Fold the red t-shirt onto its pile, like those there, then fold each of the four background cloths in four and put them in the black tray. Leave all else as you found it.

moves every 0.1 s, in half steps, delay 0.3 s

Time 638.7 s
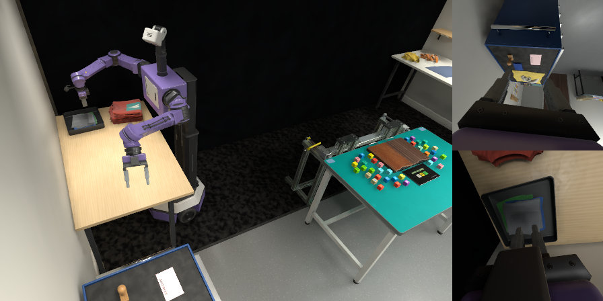C541 R271816707495599510545511411020e316751773 L431744462522576438595497530070e462723568

hold
hold
hold
L500504502
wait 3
L504510506504494502500
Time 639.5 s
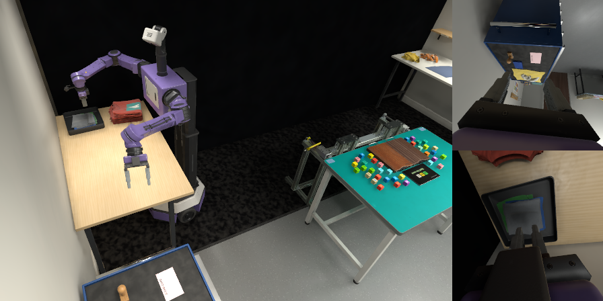C541 R271816707495599510545511411020e316751773 L431744462522575438595497530070e462723569

L509516512506488504500
L517522521512482507500
L521526527514476509500
L526530533517470511500
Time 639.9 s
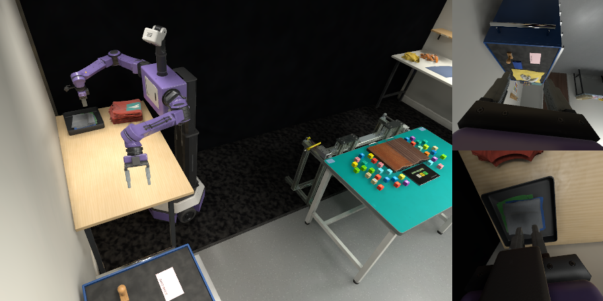C541 R271816707495599510545511411020e316751773 L432745463523576440595497532070e462722569

L530536538519466511500
L534538540519464513500
L534540542519464511500
L534544542517464511500
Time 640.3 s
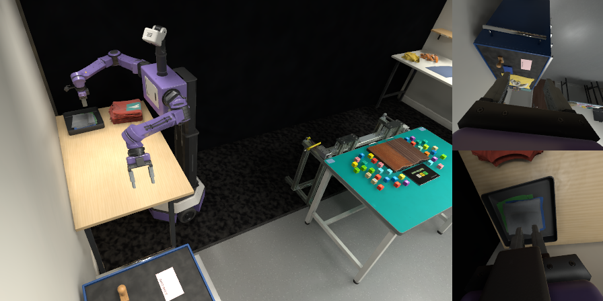C541 R271816707495599510545511411020e316751773 L436749468527583451588499547070e462722569

L532544542515466511500
L532546540516466509500
L532548540514466509500
L532550540512466509500
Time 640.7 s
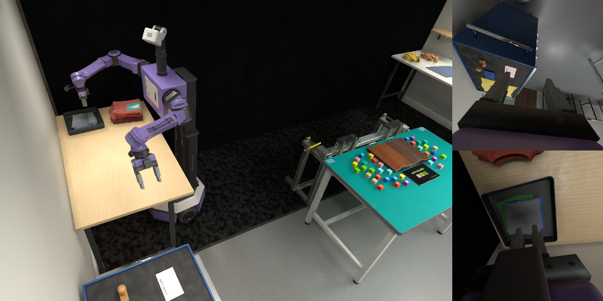C541 R271816707495599510545511411020e316751773 L442755475530589467576499565070e464723569

L534552538509466510500
L536554538509466510500
L536556536508466508500
L534556536506466508500e544542504
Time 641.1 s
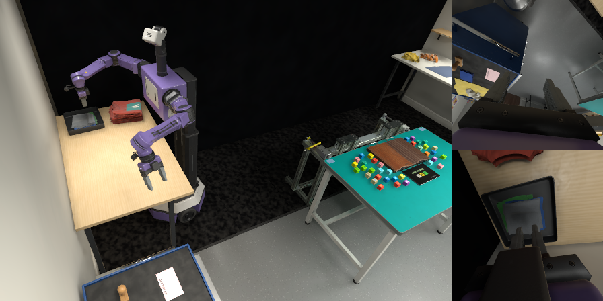C541 R271816707495599510545511411020e316751773 L448763481530593479561498579070e470726569

L534556534503466510500e548556504
L532560536503466512500e552582507
L532562536501466512500
L530564536501464514500
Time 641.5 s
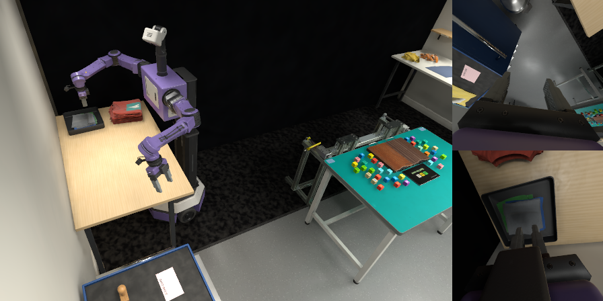C541 R271816707495599510545511411020e316751773 L455771487528595489543498590070e478733570

L532564536499462514500e529620513
L536566536499462514500e527602521
L538570538499462514500e531584530
L540572538501460514500e534564536
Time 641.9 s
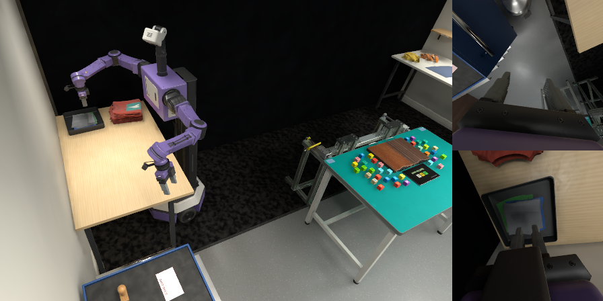C541 R271816707495599510545511411020e316751773 L461781493521598495523501597070e485753571

L540574538501460514500e536554540
R500506498 L540574536501460514500e536550544
R500506500 L536576536499460514500e532552544
L532576534499460514500e524554543
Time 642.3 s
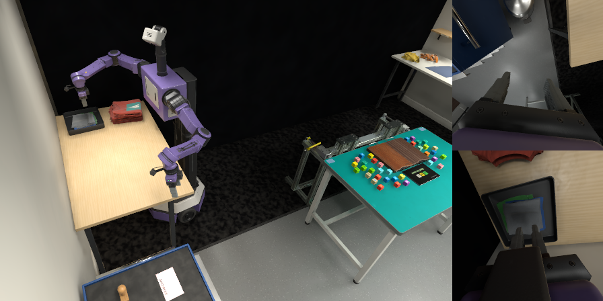C541 R271816708495599510545511411020e316751773 L468793500512599498499502600070e490767577

L530580532499460514500e520554543
L529582529501462512500e514552543
L527584527502464510500
L525584523502466506500
